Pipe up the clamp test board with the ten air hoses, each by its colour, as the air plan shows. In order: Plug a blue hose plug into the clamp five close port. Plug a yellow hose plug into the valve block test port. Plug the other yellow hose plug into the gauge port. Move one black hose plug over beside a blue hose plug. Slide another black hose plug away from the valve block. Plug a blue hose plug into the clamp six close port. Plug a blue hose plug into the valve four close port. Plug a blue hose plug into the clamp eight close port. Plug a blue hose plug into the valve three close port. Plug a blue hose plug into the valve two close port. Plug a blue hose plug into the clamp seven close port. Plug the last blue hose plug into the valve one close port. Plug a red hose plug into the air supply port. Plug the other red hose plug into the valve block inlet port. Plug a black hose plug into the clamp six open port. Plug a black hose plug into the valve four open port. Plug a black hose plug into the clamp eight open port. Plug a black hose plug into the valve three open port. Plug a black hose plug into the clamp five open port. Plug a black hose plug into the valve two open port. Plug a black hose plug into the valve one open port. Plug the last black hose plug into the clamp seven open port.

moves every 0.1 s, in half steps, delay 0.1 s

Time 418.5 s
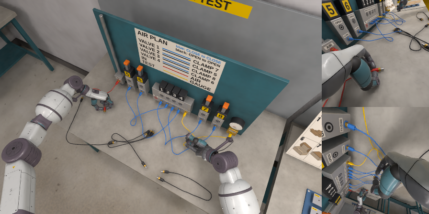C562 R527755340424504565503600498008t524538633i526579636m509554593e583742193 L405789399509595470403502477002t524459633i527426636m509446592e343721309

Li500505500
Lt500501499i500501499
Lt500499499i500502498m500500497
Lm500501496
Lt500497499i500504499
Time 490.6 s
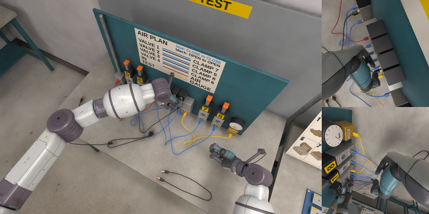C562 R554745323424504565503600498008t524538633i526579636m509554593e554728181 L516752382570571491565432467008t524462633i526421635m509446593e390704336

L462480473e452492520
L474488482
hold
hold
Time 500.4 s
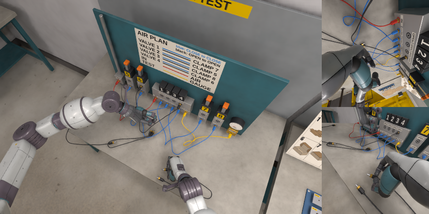C562 R505777303468595502510501599000t524543633i528570635m509555580e553731165 L489745360596504471504400498008t524462633i526421635m509446593e333739336

R525476512491534500500t500505498i500494497
R524476510491534500500t501506497i501493496 L500500500
R523476508491534500500t501508497e503490514 Le499492503
R524476507491534500500t501509496i502491495
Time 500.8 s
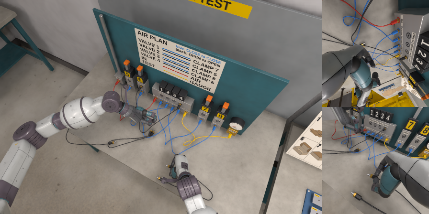C562 R510773305468595504533508594000t524543633i527570635m509556579e554729168 L490745360596504471504400498008t524462633i526421635m509446593e333738336

R524476507493534499500t501510496
R521480509491532500500
R521480514491532500500
R526482513492534502500t501509496
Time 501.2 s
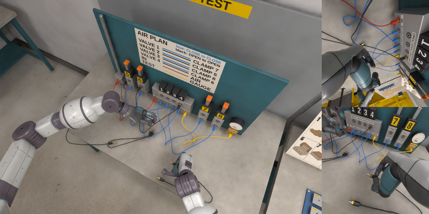C562 R515768307468595506554513583000t524544633i528570636m509556579e554729172 L489745360596504471504400498008t524462633i526421635m509446593e333738336

R529484511492534502500
R529482511493534504500
R527482512496534505500
R530484513497532506500e501494522
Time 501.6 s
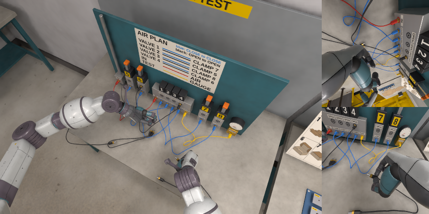C562 R521765309467594510572519566000t524544633i528570636m509556579e554729177 L490745360596504471504400498008t524462633i526421635m509446593e333738336

R530486513495532507500
R532486512495534507500t501507497i501491495
R532488512494534506500t501506497i501492495
R535488513496534505500t501507497
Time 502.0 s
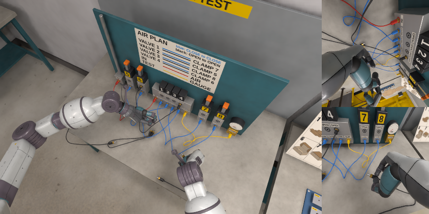C562 R528762312465592515585525547000t524544633i527570635m509556579e554729181 L490745360596504471504400498008t524462633i526421635m509446593e333738336

R531488515497532506500t501509496i502491494
R532488517497534506500i502490494
R533488518495534507500t501508497i502492495
R535488522494534506500t501506497i501492496m500500499
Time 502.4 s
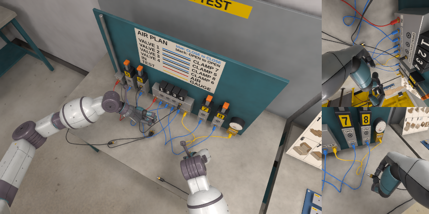C562 R534759316464591521592531525000t524544633i527570635m509556579e553730187 L490745360596504471504400498008t524462633i526421635m509446593e333738336

R536488524494532506500t501508497i502491495e495494541
R533490527496532505500t501509496
R535492531497534506500i502490494
R535496535497534506500
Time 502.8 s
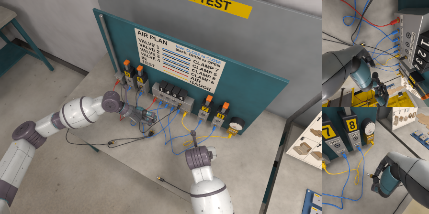C562 R541757321465590527593536502000t524544633i527570636m509556578e552729196 L489745360596504471504400498008t524462633i526421635m509446593e333737336

R539496538497534506500
R540498544501534506500
R545498553506534506500e488498552
R552498562507532505500
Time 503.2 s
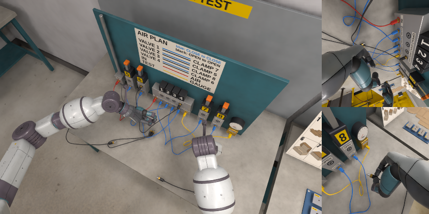C562 R550756331467588535589541480000t524544633i527570635m509556578e549730206 L490745360596504471504400498008t524462633i526421635m509446593e333738336

R554498566506532503500
R549498564506528503500
R541498555506524503500
R531500540505520502500
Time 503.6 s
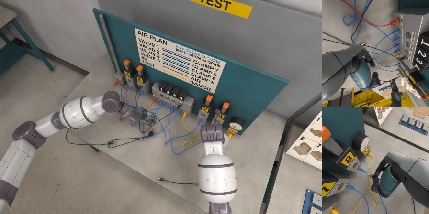C562 R560756344472585544582546465000t524544633i527570635m509556578e545729219 L490745360596504471504400498008t524462633i526421635m509446593e333738337

R524498528504514500500
R510500515502508499500
Rt501506498i501493496e501492502
Rt501503499i501495497
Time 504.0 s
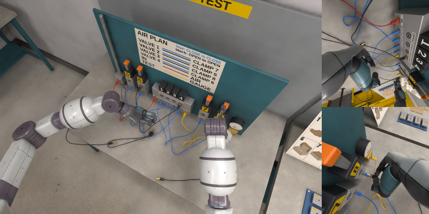C562 R564756348474584547579547460000t524544633i527570635m509556578e543728223 L490745360596504471504400498008t524462633i526421635m509446593e333738336

hold
R500500500
hold
R502500504500498500500
R505502509500494500500
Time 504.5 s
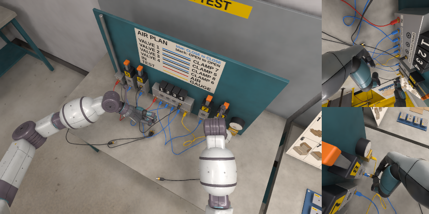C562 R564756348475584548579546460000t524543633i527570635m509556578e544728222 L490745360596504471504400498008t524462633i526421635m509446593e333738336

R508502514501492502500
R509504516501492502500
R507502512
hold
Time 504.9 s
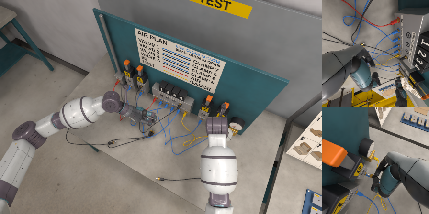C562 R565757350472584546581547464000t524543633i527570635m509556578e543727224 L490745360596504471504400498008t524462633i526421635m509446593e333738336

hold
hold
hold
R502502504
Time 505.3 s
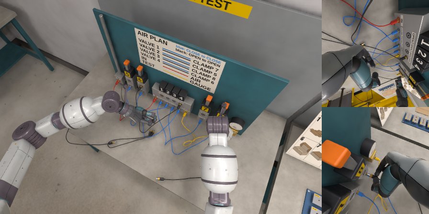C562 R565756350472584547581547464000t524543633i527570635m509556578e543727224 L489745360596504471504400498008t524462633i526421635m509446593e333738336

R504502507
R505502509
R505500509
R505500509
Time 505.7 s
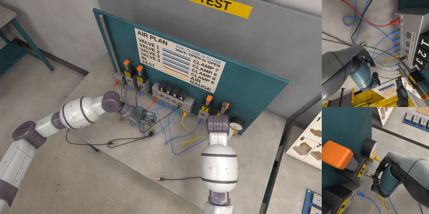C562 R566757352472584546581547464000t524543633i527570635m509556578e542727226 L489745360596504471504400498008t524462633i526421635m509446593e333738336

R505498509
R505500509
R503500510
hold
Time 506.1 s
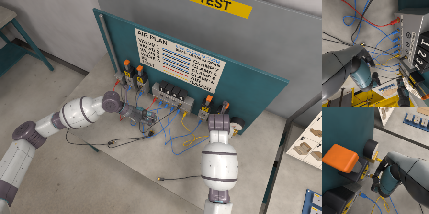C562 R567757354471584546581547464000t524543633i527570635m509556578e541726228 L490745360596504471504400498008t524462633i526421635m509446593e333738336

hold
R501500502t500505498i501494496
Rt500506498i501493496
Rt501509496i502490494m500500501
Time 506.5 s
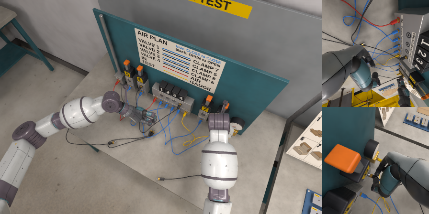C562 R567757354472584546581547464000t524543633i527570635m509556578e541726228 L490745360596504471504400498008t524462633i526421635m509446593e333738336

R502500504t502515492i503484490m500499502
R503498505t503520490i505480487
R502498508m499500500
R502496508t503520489i502478485m500501499
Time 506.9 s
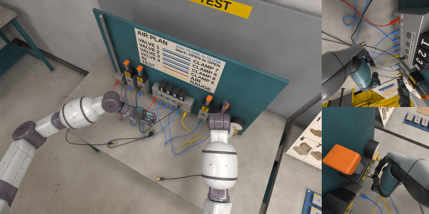C562 R567757354471584546581547464000t523544633i528570635m509555580e541726229 L490745360596504471504400498008t524462633i526421635m509446593e333738336

R506498511i505479486
R508498514
hold
hold
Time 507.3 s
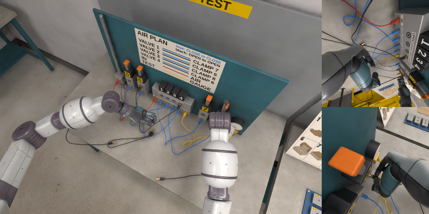C562 R568757355472584546581547464000t522545633i527570636m509556579e540726230 L489745360596504471504400498008t524462633i526421635m509446593e333738336

hold
R506500511
R508500514
R509500516
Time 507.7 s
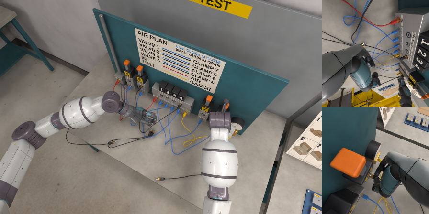C562 R568757356472584546581547464000t521545633i527570636m509556579e540726230 L489745360596504471504400498008t524462633i526421635m509446593e333738336

R507500517
R508500518
R508500518
R508500518
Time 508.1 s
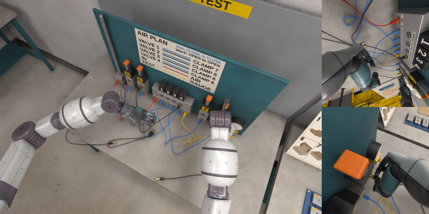C562 R569757356472584547581547464000t519545632i527571636m509556579e540725232 L489745360596504471503400498008t524462633i526421635m509446593e333738336

hold
hold
hold
R503502514
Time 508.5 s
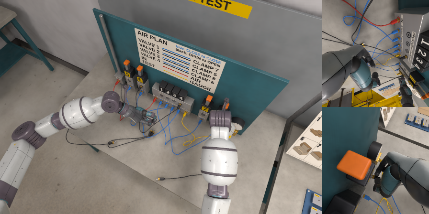C562 R569757357472584547580547464000t519545632i527571636m509556579e539725232 L489745360596504471503400498008t524462633i526421635m509446593e333738336

R501504515
R502504517
R502504517
R502504517
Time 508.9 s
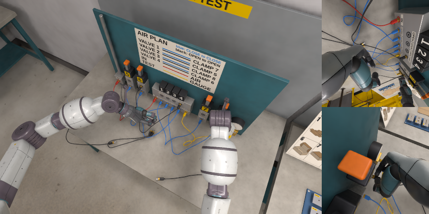C562 R569757357472584547580547464000t519545632i527571636m509556579e539725233 L489745360596504471504400498008t524462633i526421635m509446593e333738336

hold
hold
R502504517
R505504518
R506504519
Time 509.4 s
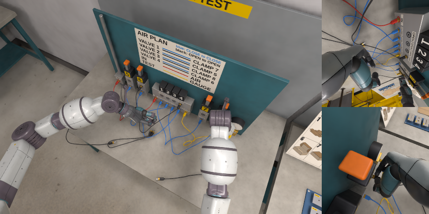C562 R569757358472584547580547464000t519545632i527571636m509556579e539725233 L489745360596504471504400498008t524462633i526421635m509446593e333738336

R504504520
hold
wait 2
R502504512
R499504507
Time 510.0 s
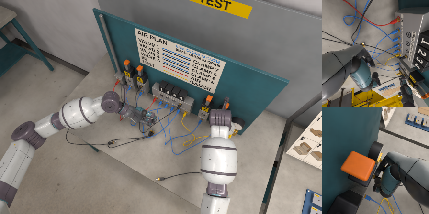C562 R569757358472584547580547463000t519545632i527571636m509556579e539725233 L489745360596504471503400498008t524462633i526421635m509446593e333738336

R496504502500496500500
R494504497
hold
hold
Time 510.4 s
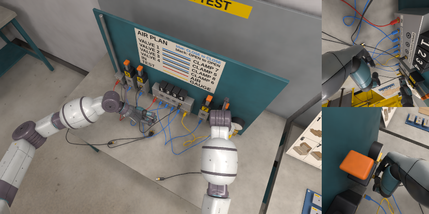C562 R569757358472584547581547465000t521545632i527571636m509556579e540725232 L490745360596504471504400498008t524462633i526421635m509446593e333738337

R496502500
hold
Rt504516492i503484490
Rt501506497i501494497
Rt499500500i498500500
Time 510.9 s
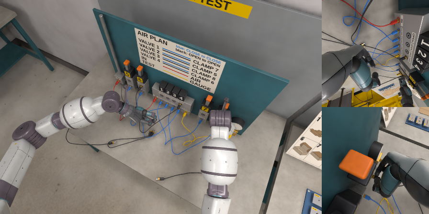C562 R569757357472584546581547464000t522545633i531571636m509556579e540726232 L490745360596504471504400498008t524462633i526421635m509446593e333738336

Rt498499500i496500499
Ri499501500
Rt500498500i500501500
Rt500496500i500503500
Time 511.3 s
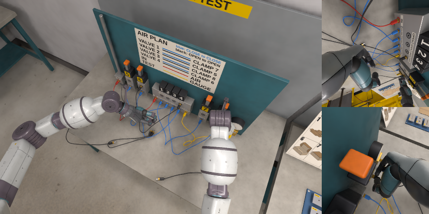C562 R569757358472584546581547465000t521543633i527572636m509556579e539725232 L489745360596504471504400498008t524462633i526421635m509446593e333738336

Rt501492501i499508499m500499504
Rt503493500i499508499m500498508
R500500500t503497500i499504499m500498509
Rt502501500m500499508
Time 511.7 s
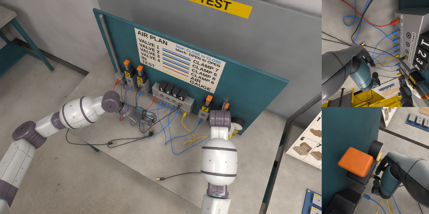C562 R568757358471584546581547465010t523536633i526580635m509554585e539726232 L489745360596504471504400498008t524462633i526421635m509446593e333738336

Ri500499500m500500506
Ri500499500
hold
hold
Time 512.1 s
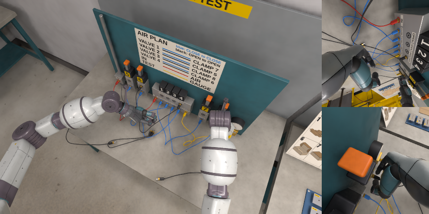C562 R568757358471584546581547465008t524538633i526579635m509554592e540726232 L489745360596504471504400498008t524462633i526421635m509446593e333738336

R502492492m499500501
R505482484
R504472470m500500501e518488474
R499468462
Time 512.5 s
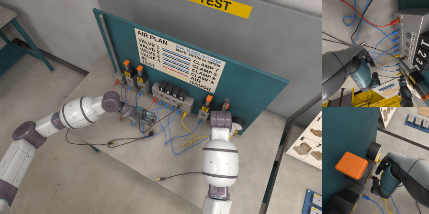C562 R569754355472584547581547465008t524538633i526579635m508554593e541725229 L489745360596504471504400498008t524462633i526421635m509446593e333738336

R497468456
R493476458
R496486472
hold
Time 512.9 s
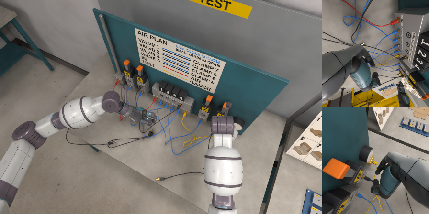C562 R568749346472584547581547465008t524538633i526579635m509554593e545724222 L489745360596504471504400498008t524462633i526421635m509446593e333737336

R500500500
hold
hold
hold
R489500483499494498500 L493500504
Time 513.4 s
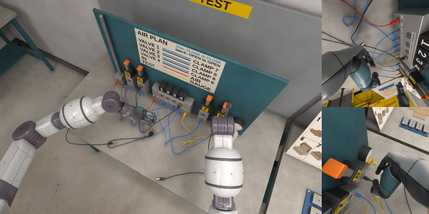C562 R568749347471584546581547465008t524538633i526579635m509554593e545724222 L489745360596504471504400498008t524462633i526421635m509446593e333737336

R475502466497486495500 L484500509
R461502446496478489500 L474498512
R454502436495472487500e524504432 L471498514
R451504431495470487500 L469500515
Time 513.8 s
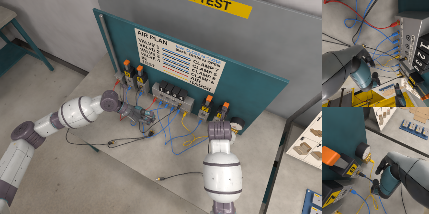C562 R562749339472586542587541473008t524538633i526579635m509554593e548726212 L486745362596504471504400498008t524462633i526421635m509446593e330737336

R451506431493470488500 L471502514
R452510437493468488500 L472500515
R455510443493468488500e515494439 L471500518
R458512448494468489500 L470498516
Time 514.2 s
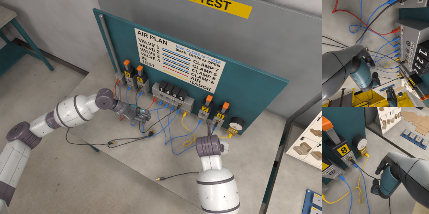C562 R553751325473591533595531491008t524538633i526579635m509554593e552726198 L480745365596504471504400498008t524462633i526421635m509446593e325737335

R462512452496468489500 L470498516
R464518456500468491500 L470500516500502500500
R464514460502468492500 L470502516
R464512463505468493500 L468502517
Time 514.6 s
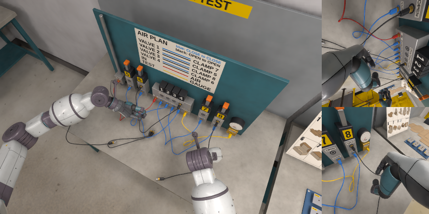C562 R545754315474593525596523512008t524538633i526579635m509554593e554726186 L474745369596504471504400498008t524462633i526421635m509446593e321737334

R463512466506468494500 L468500517
R464514467506468494500 L468498517
R465514469506466494500e505488443 L470500516
R462516473506466494500 L471500518
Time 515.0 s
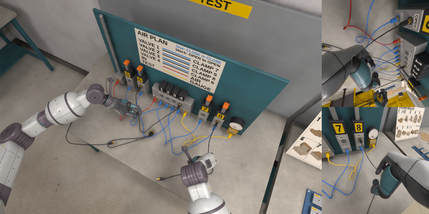C562 R537756308474594523592517535008t524538633i526579635m509554593e555725175 L467745372595504471503400498008t524462633i526421635m509446593e317736334

R461514475506468494500 L471500518e478492498
R462514477506468494500 L470500516
R463516479508468493500 L470502516
R465516483508468493500 L470502516
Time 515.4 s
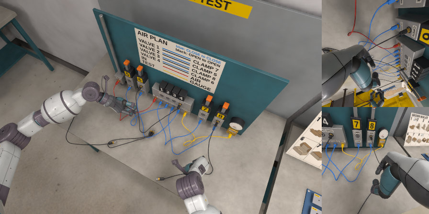C562 R529759303474594521582511556008t524538633i526579635m509554593e555724165 L461745375595504470504400498008t524462633i526421635m509446593e313735333

R466520484506468494500 L471498518
R466518484506468494500 L472500520
R464520483506468494500 L472502520
R464520483508468493500 L471500518
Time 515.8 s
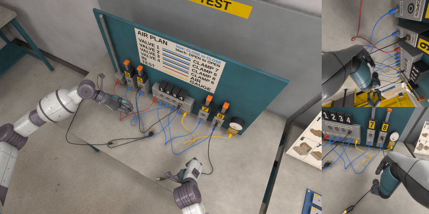C562 R522763299474595519568504573008t524538633i526579635m509554593e554723159 L455745379595504470504400498008t524462633i526421635m509446593e309735332

R464522483506468494500e498488471 L468498517
R465522485505466497500 L467498516
R465524487502466499500 L467500516
R465528490501466502500 L468502517
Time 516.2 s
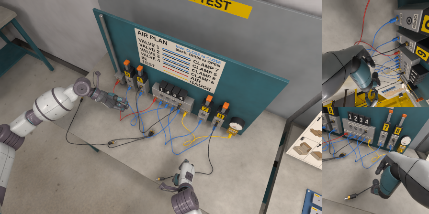C562 R514767296474595517549498587008t524538633i526579635m509554593e554721154 L449745383595504471503400498008t524462633i526421635m509446593e306734331

R465530490501466502500 L469502519
R463534491501466502500 L469502519
R463534491501468502500 L470502516
R467530493501470502500 L474498514499500498500
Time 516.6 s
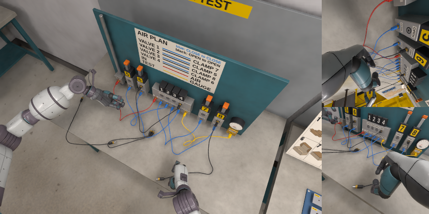C562 R507774294471595510527498596008t524538633i526579635m509554593e554722154 L443745386595504470504400498008t524462633i526421635m509446593e303734330

R473526497500474500500 L477498512
R479520500498480501500 L481498511
R484514500498486501500 L486500508
hold
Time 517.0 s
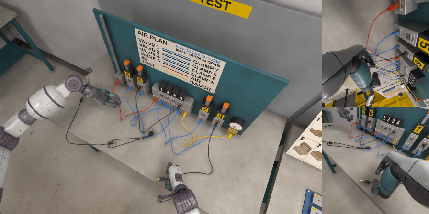C562 R501779293469595505510498599008t524538633i526579635m509554593e553724156 L438745389595503470503400498008t524462633i526421635m509446593e301733329

hold
R502500499501500502500
hold
hold
